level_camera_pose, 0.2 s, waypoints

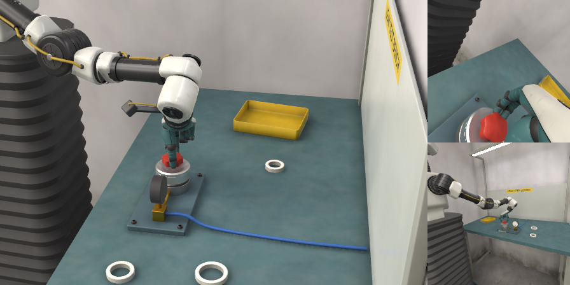R -97 730 1273, 0 100 0, -8 0 100, 41, tips 15 19 124, 23 76 125, 6 75 125, -10 43 56, -22 42 51. Base. Camera 1679, 0 48 88, 100 0 0
R476682568500600500492500600041t500500500i500500500m500500500r500500500l500500500 B500500500

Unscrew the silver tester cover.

R476682568500600500492500600026t502528492i499485497m500487496
